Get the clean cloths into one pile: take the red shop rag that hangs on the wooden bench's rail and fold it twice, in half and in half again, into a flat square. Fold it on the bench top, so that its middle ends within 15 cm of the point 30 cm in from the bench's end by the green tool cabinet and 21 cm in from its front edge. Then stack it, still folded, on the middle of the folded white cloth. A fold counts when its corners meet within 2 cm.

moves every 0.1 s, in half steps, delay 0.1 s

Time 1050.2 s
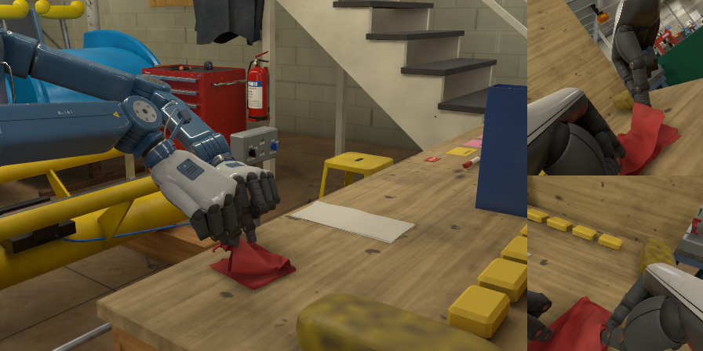C515 R481597492525594524576497436000t522555678i524574679m509564589r486561579l469560572e368529412 L491607522529581449460559571000t530437614i524432677m509438606r486443594l468445585e409554669

R508472513 L482496524
R509470514 L481498526
R510472517 L482496524
R510474517e525496513 L482496524
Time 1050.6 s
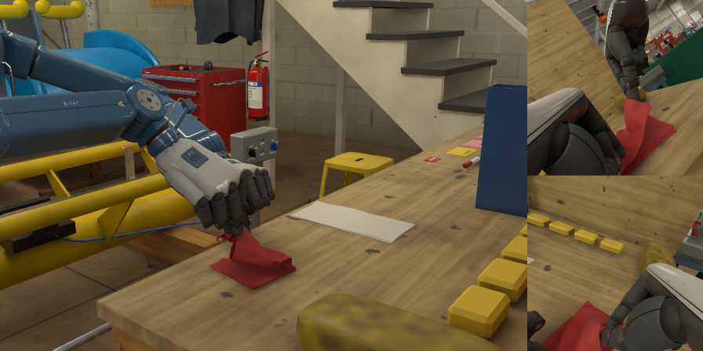C515 R484592495525594525576497436000t522555678i524574679m509564589r486561579l469560572e371529414 L488606527529580448460559570000t530437614i524432677m509438606r486443594l468445585e406557675

R513474517e527494514 L486496522
R514476518498500499500 L487496518
R513478519 L489498515
R512478521 L489498515
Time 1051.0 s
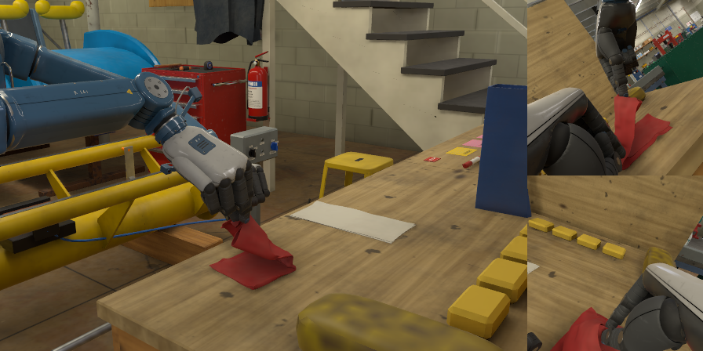C515 R487587498525594524576496436000t522555678i524574679m509564589r486561579l469560572e375528416 L486606532529580448460559570000t530437614i524432677m509438606r486443594l468445585e404558680

R513480519 L489498515
R513482519 L491498513
R509484514 L493498510
R506488509 L495498506
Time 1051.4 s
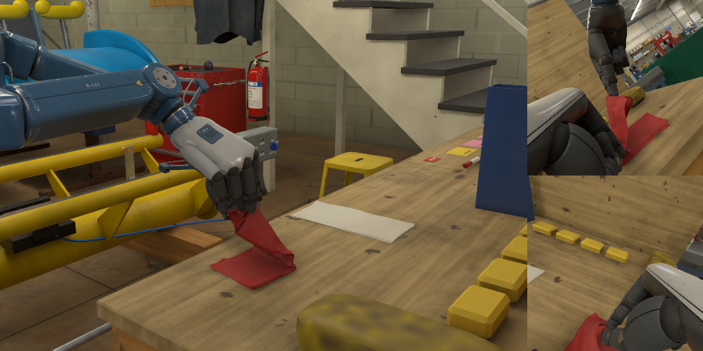C515 R490583503525594524576496436000t522555678i524574679m509564589r486561579l469560572e380528419 L484606535529580448460559570000t530437614i524432677m509438606r486443594l468445585e403558683

L495498504
hold
hold
L497496500
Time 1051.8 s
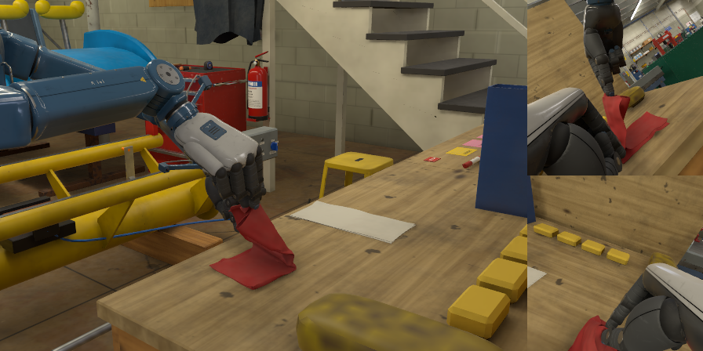C515 R491582503525594524576496436000t522555678i524574679m509564589r486561579l469560572e381528420 L484606536529581448460559570000t530437614i524432677m509438606r486443594l468445585e403558684

hold
hold
hold
R498492503
R499484504
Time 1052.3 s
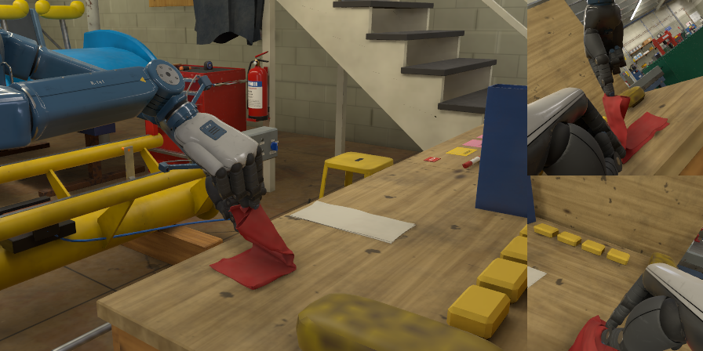C515 R491582503525594524576496436000t522555678i524574679m509564589r486561579l469560572e381528420 L484606536529581448460559570000t530437614i524432677m509438606r486443594l468445585e403558684

R501474506
R503468507
R501464508
R501460508
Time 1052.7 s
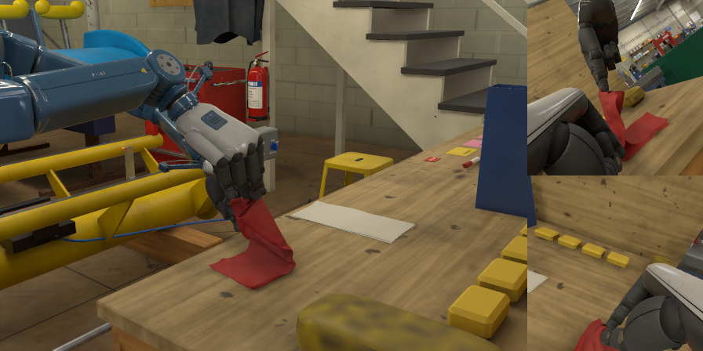C515 R492577504525594524576496435000t522555678i524574679m509564589r486561579l469560572e382527420 L484606535529581448460559570000t530437614i524432677m509438606r486443594l468445585e403558684

R503458507
R503458507e514484508
R501458506500496500500
R498454503499494502500
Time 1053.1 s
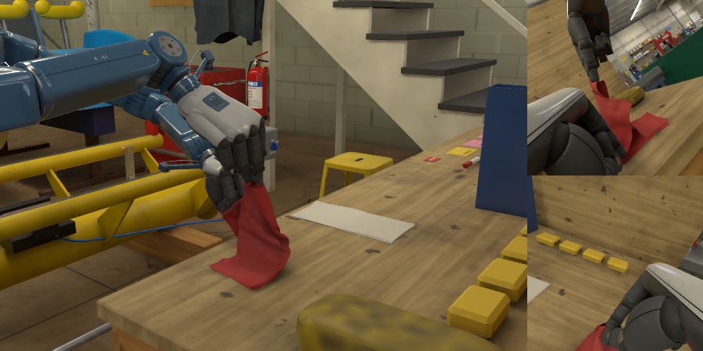C515 R493568506525594524577496436000t522555678i524574679m509564589r486561579l469560572e384524421 L484606535529581448460559570000t530437614i524432677m509438606r486443594l468445585e403558684

R496452499497492500500
R495450496497488500500
R494452495496486502500
R494450495498488503500
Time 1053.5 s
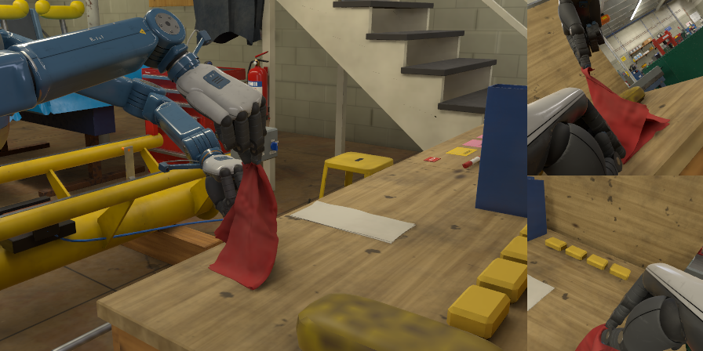C515 R492559505522594524581496442000t522555678i524574679m509564589r486561579l469560572e383521421 L484606535529581448460559570000t530437614i524432677m509438606r486443594l468445585e403558684

R495450496499488502500
R495452496497486500500
R494450495497486500500e498480499
R494450495499488502500
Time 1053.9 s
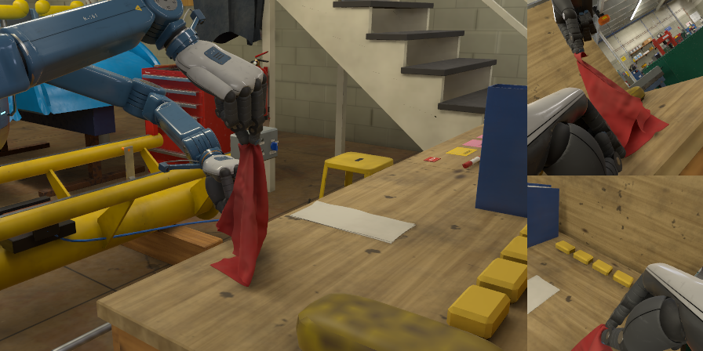C515 R491549504518595524587496450000t522555678i524574679m509564589r486561579l469560572e382518419 L484606535529581448460559570000t530437614i524432677m509438606r486443594l468445585e403558684

R494452495499488502500
R494458498497488500500
R496466499497492500500
R496478499499496502500
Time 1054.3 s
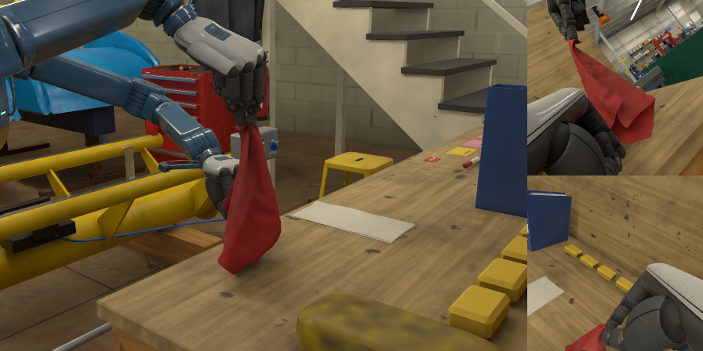C515 R490539503515596524591496458000t522555678i524574679m509564589r486561579l469560572e381514418 L484606535529581448460559570000t530437614i524432677m509438606r486443594l468445585e403558684

R497488500500498500500
hold
hold
hold
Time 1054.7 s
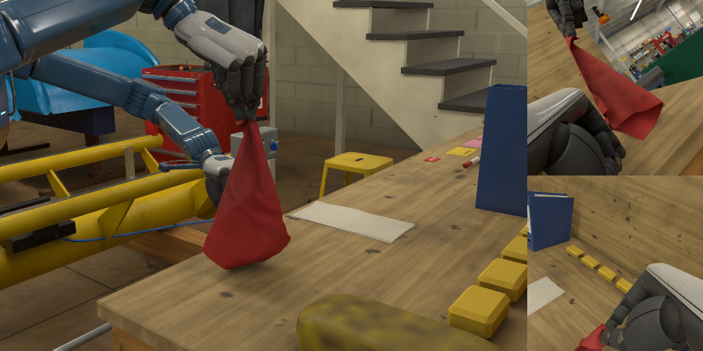C515 R490538502515596524591496459000t522555678i524574679m509564589r486561579l469560572e381513418 L484606535529581448460559570000t530437614i524432677m509438606r486443594l468445585e403558684

hold
hold
hold
R496498505
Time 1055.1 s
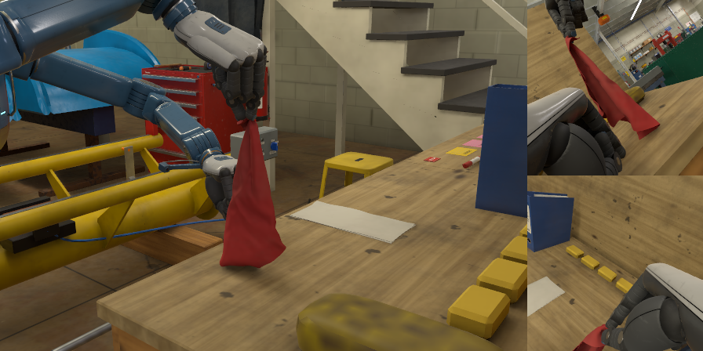C515 R490538502515596524591496459000t522555678i524574679m509564589r486561579l469560572e381513418 L484606535529581448460559570000t530437614i524432677m509438606r486443594l468445585e403558684

hold
hold
hold
R497496500
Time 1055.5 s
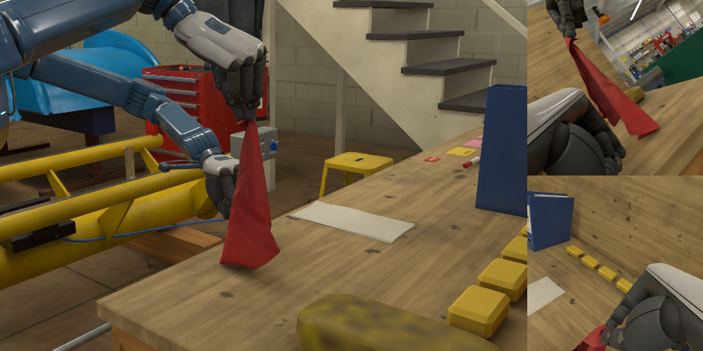C515 R490538503515596524591496459000t522555678i524574679m509564589r486561579l469560572e381513419 L484606535529581448460559570000t530437614i524432677m509438606r486443594l468445585e403558684

hold
hold
hold
hold
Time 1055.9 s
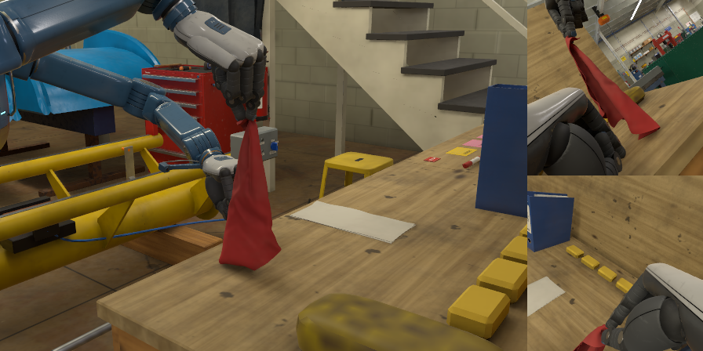C515 R490538502515596524591496459000t522555678i524574679m509564589r486561579l469560572e381513418 L484606535529581448460559570000t530437614i524432677m509438606r486443594l468445585e403558684

hold
hold
hold
hold
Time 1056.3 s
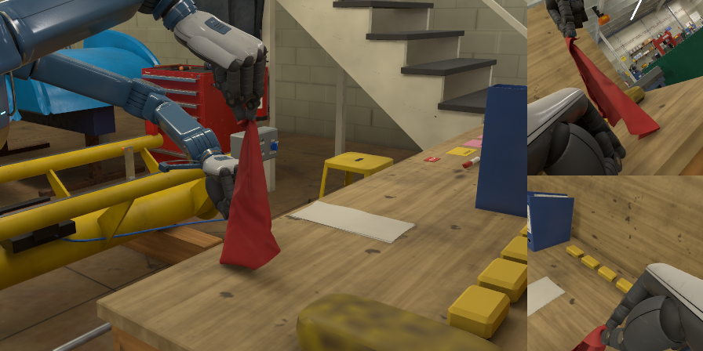C515 R490538502515596524591496459000t522555678i524574679m509564589r486561579l469560572e381513418 L484606535529581448460559570000t530437614i524432677m509438606r486443594l468445585e403558684

hold
hold
hold
hold
hold
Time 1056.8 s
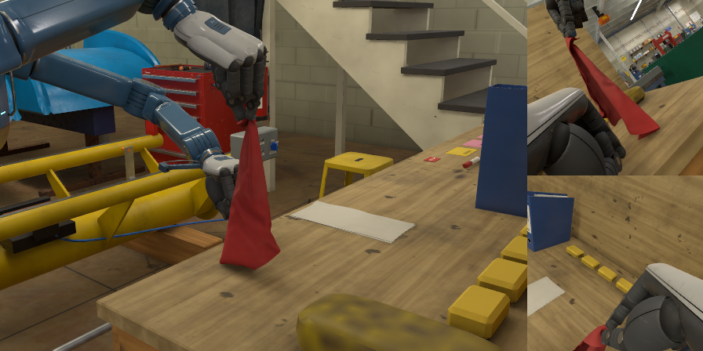C515 R490538502515596524591496459000t522555678i524574679m509564589r486561579l469560572e381513418 L484606535529581448460559570000t530437614i524432677m509438606r486443594l468445585e403558684

hold
hold
hold
hold
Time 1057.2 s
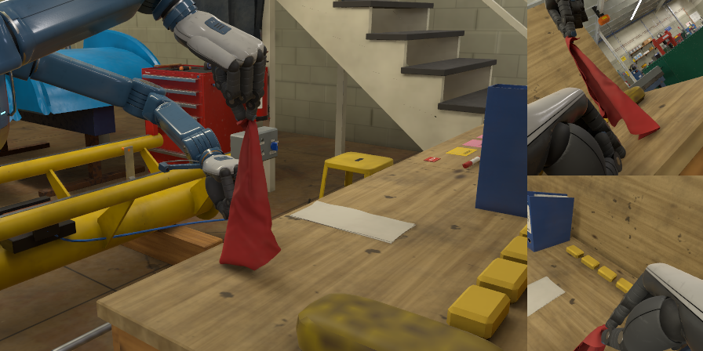C515 R490538502515596524591496459000t522555678i524574679m509564589r486561579l469560572e381513418 L484606535529581448460559570000t530437614i524432677m509438606r486443594l468445585e403558684

hold
hold
hold
hold
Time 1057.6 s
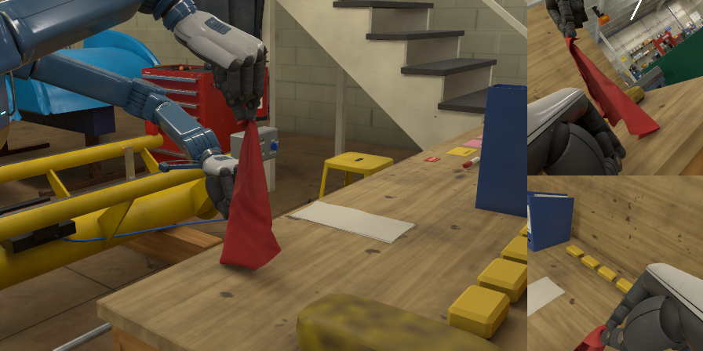C515 R490538502515596524591496459000t522555678i524574679m509564589r486561579l469560572e381513418 L484606535529581448460559570000t530437614i524432677m509438606r486443594l468445585e403558684

hold
hold
hold
hold
L496494502498496503500
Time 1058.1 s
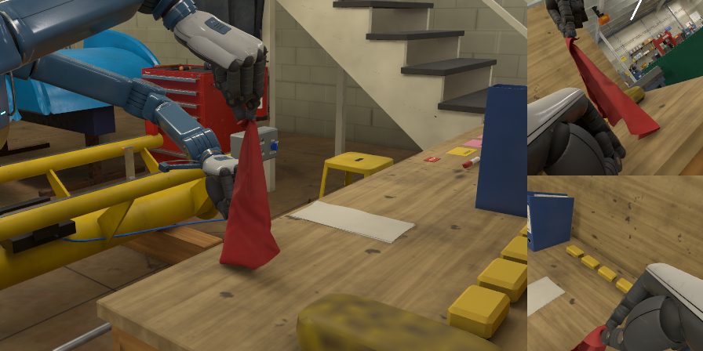C515 R490538502515596524591496459000t522555678i524574679m509564589r486561579l469560572e381513418 L484606535529581448460559570000t530437614i524432677m509438606r486443594l468445585e403558684

L497490500495492506500
L499486502490486510500
L500480500487482515500
L500478503484478518500
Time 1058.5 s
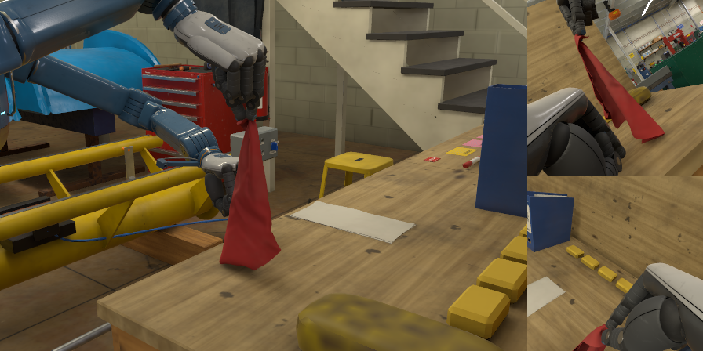C515 R490538502515596524591496459000t522555678i524574679m509564589r486561579l469560572e381513418 L484604535527580446451560564000t530437614i524432677m509438606r486443594l468445585e399565683

L503474502484476518500
L502478504484474518500
L503476502482474519500
L503478502482474519500
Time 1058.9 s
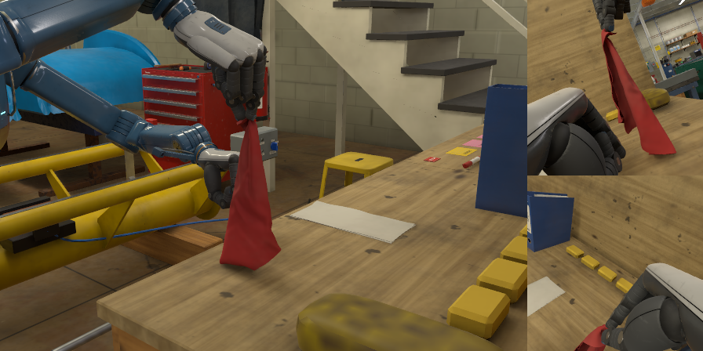C515 R490538502515596524591496459000t522555678i524574679m509564589r486561579l469560572e381513418 L485599535525577441433558546000t530437614i524432677m509438606r486443594l468445585e390583678

L502476501484474518500e462560450
L502476501484474518500e464554447
L502476501484474518500e465550443
L502478501483474520500e466546441
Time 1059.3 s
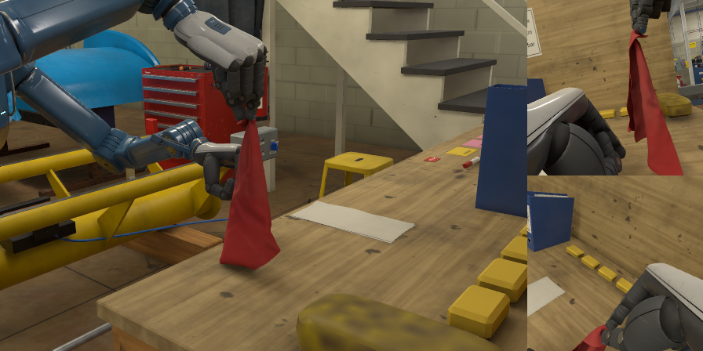C515 R490538502515596524591496459000t522555678i524574679m509564589r486561579l469560572e381513418 L486594535526572436418551525000t530437614i524432677m509438606r486443594l468445585e382596669

L502476501483474520500
L502476501484474518500
L500476500484474518500
L500478500484474518500e487514449
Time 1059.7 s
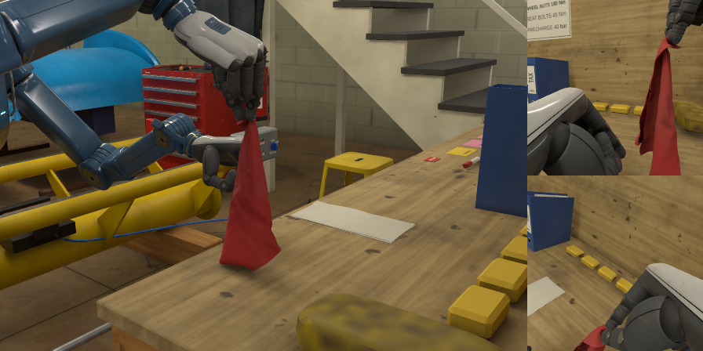C515 R490538502515596524591496459000t522555678i524574679m509564589r486561579l469560572e381513419 L487589535527568431408540502000t530437614i524432677m509438606r486443594l468445585e375605657

L500476500484476518500e503500465
L502474501485476521500e511492471
L500476500485476521500e517490473
L500474500486474519500e519486477
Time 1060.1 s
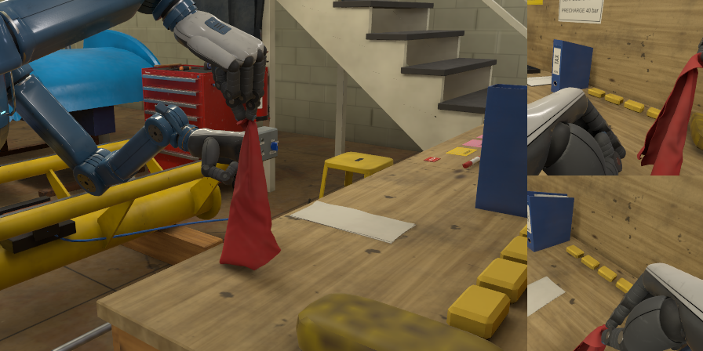C515 R490538502515596524591496459000t522555678i524574679m509564589r486561579l469560572e381513419 L487584535530563428405524481000t530437614i524432677m509438606r486443594l468445585e373607649

L500474500486476519500e521484478
L501474498486478519500e526480481
L500480500487478518500e528478485
L500482500491484513500e526478491
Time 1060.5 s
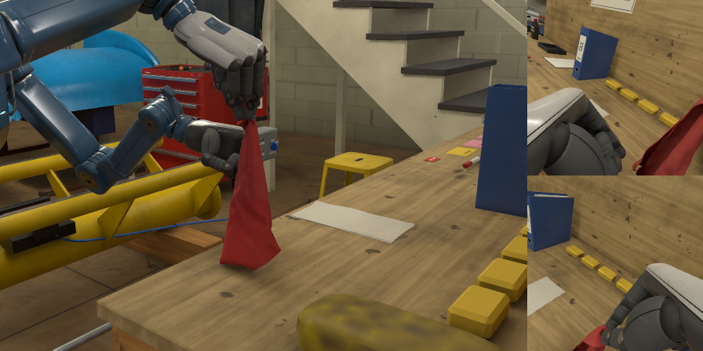C515 R490538502515596524591496459000t522555678i524574679m509564589r486561579l469560572e381513419 L488579535535558427408507462000t530437614i524432677m509438606r486443594l468445585e376605645

L498488499494490508500e521482495
L499492502496496505500
hold
hold
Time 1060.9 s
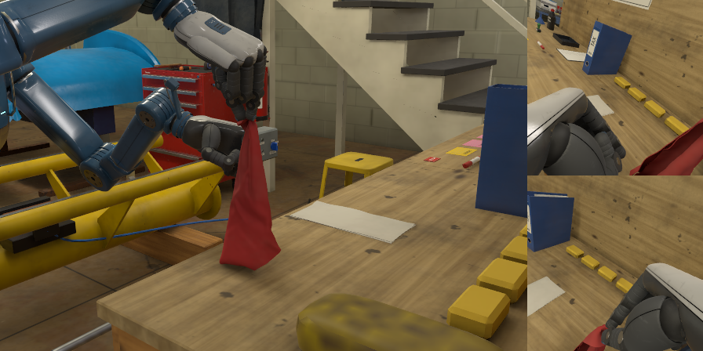C515 R490538502515596524591496459000t522555678i524574679m509564589r486561579l469560572e381513419 L489578535537557426410500456000t530437614i524432677m509438606r486443594l468445585e380602644

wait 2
Lt500499509i499490503
Lt498509538i497465506
Lt494541560i497447505
Lt493567551i498438498l501499500
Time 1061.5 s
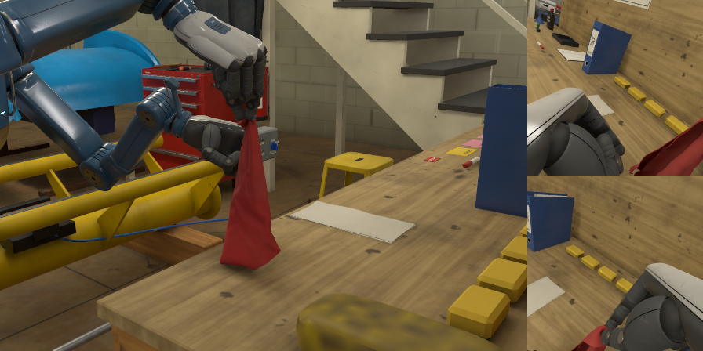C515 R490538502515596524591496459000t522555678i524574679m509564589r486561579l469560572e381513419 L488578535536557426410500456000t529437627i523420680m509438606r486443594l468445585e380602644

Lt494568523i500457495
Lt498539502i500471494l501499500
Lt499516497l501500500
Lt500505498
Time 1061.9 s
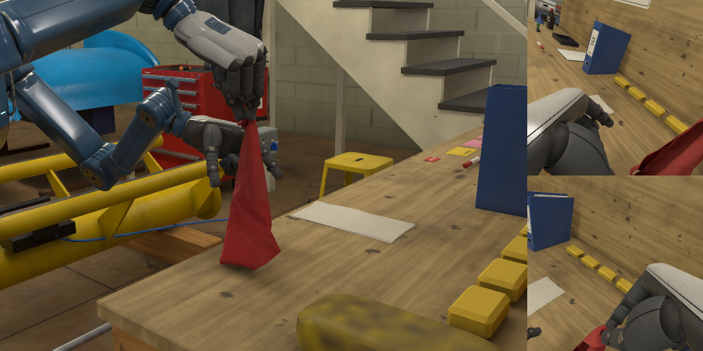C515 R490538502515596524591496459000t522555678i524574679m509564589r486561579l469560572e381513419 L488578535536557426410500456091t522510677i521358678m509438606r486443594l469444585e380602644

Lt500503499
hold
Lt500494501i500508502
Lt500490501i500512502
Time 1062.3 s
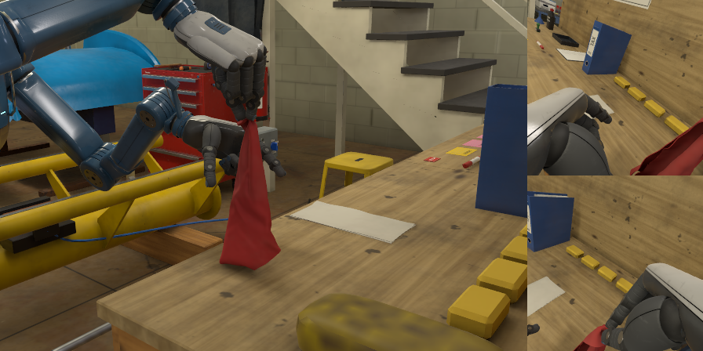C515 R490538502515596524591496459000t522555678i524574679m509564589r486561579l469560572e381513419 L488578535536557426410500456099t521515675i521352676m509438606r486443594l470445585e380602644

Lt500488501i500514502
Lt500489500i500511500
Lt500489500i500510500
Lt500489500i500510500
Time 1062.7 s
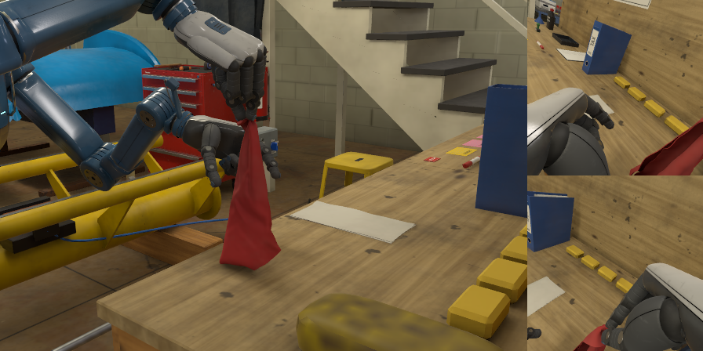C515 R490538502515596524591496459000t522555678i524574679m509564589r486561579l469560572e381513419 L488578535536557426410500456078t522502676i521367678m509438606r486443594l470445585e380602644

Lt500489500i500510500
Lt500489500i500511500
Lt500489500i500511500
Lt500489500i500511500
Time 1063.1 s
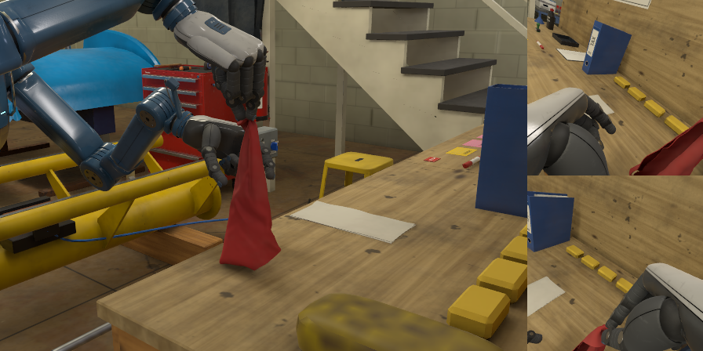C515 R490538502515596524591496459000t522555678i524574679m509564589r486561579l469560572e381513419 L488578535536557426410500456058t522488676i521380678m509438606r486443594l470445585e380602644

Lt500489500i500511500
Lt500490500i500511500
Lt500491500i500511500
Lt500491500i500511500
